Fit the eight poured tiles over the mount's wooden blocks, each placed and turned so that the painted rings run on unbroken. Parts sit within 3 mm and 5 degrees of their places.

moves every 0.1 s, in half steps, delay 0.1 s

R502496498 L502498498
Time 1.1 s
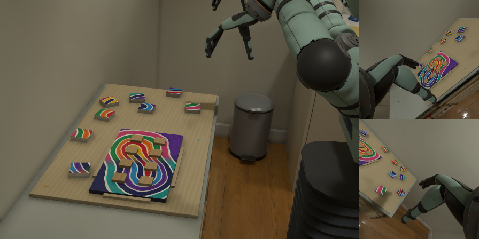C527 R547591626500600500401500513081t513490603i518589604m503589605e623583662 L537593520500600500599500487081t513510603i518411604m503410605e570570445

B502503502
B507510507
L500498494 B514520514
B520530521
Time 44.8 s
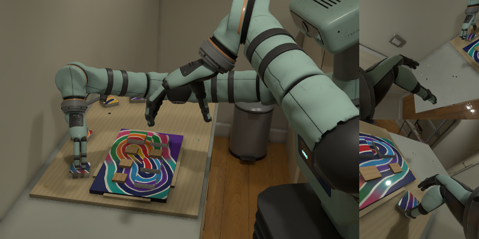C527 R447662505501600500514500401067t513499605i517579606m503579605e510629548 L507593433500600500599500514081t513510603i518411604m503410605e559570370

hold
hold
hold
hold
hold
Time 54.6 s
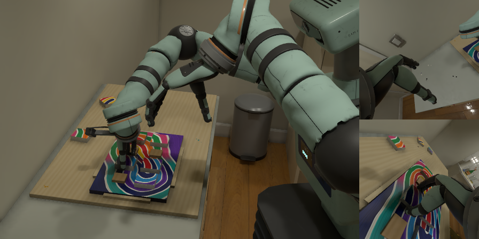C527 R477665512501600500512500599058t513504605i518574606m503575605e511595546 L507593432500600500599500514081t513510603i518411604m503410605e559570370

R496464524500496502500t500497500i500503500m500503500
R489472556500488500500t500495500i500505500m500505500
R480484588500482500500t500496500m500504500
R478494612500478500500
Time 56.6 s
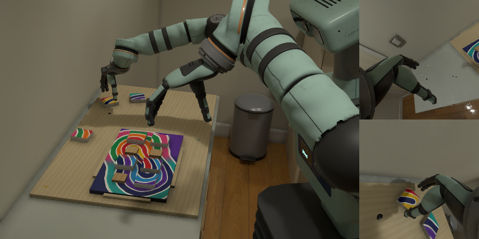C527 R452664611500600499444501583067t513500605i518579606m503579605e538598591 L507593433500600500599500514081t513510603i518411604m503410605e559570369

hold
hold
hold
R502494496
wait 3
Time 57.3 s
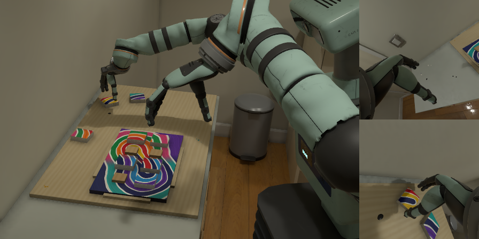C527 R452664610500600499444501583067t513500605i518579606m503579605e538598591 L507593433500600500599500514081t513510603i518411604m503410605e559570370

R502512498
R500528500502502500500
R500530500
R502522498t500503500i500498500m500497500
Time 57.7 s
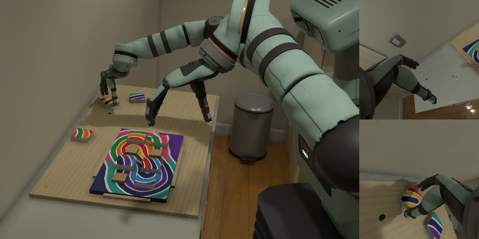C527 R452668610500600500445500584067t513500605i518579606m503579605e537600591 L507593433500600500599500514081t513510603i518411604m503410605e559570370

R502512498500500500500t500508500i500493500m500491500
R502502498t500512500i500489500m500488500
R504498498t500511500i500489500m500490500
Rt500504500i500496500m500495500
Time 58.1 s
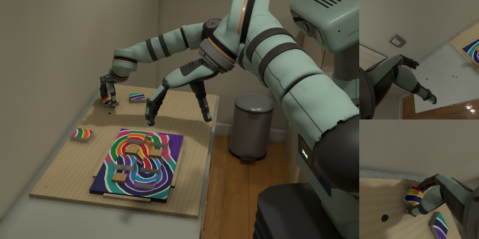C527 R452671610500600500445500584050t513508605i518571606m503571605e536601590 L507593433500600500599500514081t513510603i518411604m503410605e559570370

Rt500499500i500501500m500499500
R502496498t501515498i499491499m500495499
R502490498t502532492i499480496m500489497
R502478498t503542485i499472492m500485496
R502462498t503539486i500473493
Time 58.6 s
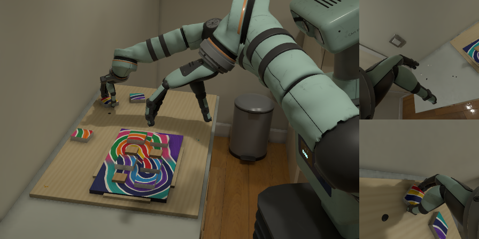C527 R452671610500600500445500584045t513511604i517568605m503569605e536601590 L507593433500600500599500514081t513510603i518411604m503410605e559570370

R502456498t503538487m501484497
R502470498t503533490i500477495m501486497
Rt502526494i499482497m501489499
Rt501519497i499487498m500492499
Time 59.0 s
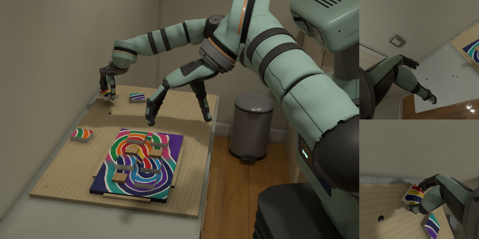C527 R452664610500600500445500584044t513512605i519568605m504568605e537599591 L507593433500600500599500514081t513510603i518411604m503410605e559570370

R502496500t501514498i499490499m500493499
R504494498t500509499i499493499m500495499
R506484486500496500500t501507499i499495499m500496499
R511474472500492500500t501509499
